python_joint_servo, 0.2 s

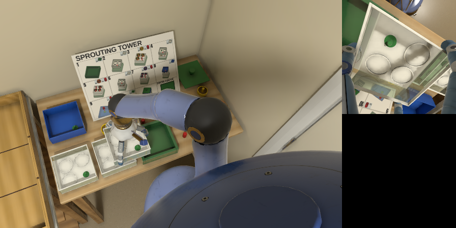R joints -12 11 17 125 -4 44 -58, 374 161 123, 1 1 -100, 3 100 1, 142, tips 0 -81 146, 77 42 142, -77 42 142. Torso joints 543. Base. Camera -35 242 1047, 42 -27 -86, -41 -91 9
arm.servo_j([-0.203, 0.187, 0.289, 2.179, -0.069, 0.776, -1.008])
arm.gripper.move(0.142)
arm.move_thumb(0.000, -0.081, 0.146)
arm.move_index(0.077, 0.042, 0.142)
arm.move_middle(-0.077, 0.042, 0.142)
torso.move(0.543)
base.move(0.000, 0.000, 0.000)

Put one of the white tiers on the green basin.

arm.servo_j([-0.081, 0.142, 0.232, 2.260, -0.055, 0.743, -1.187])
arm.gripper.move(0.140)
arm.move_thumb(0.000, -0.070, 0.149)
arm.move_index(0.056, 0.034, 0.149)
arm.move_middle(-0.056, 0.035, 0.149)
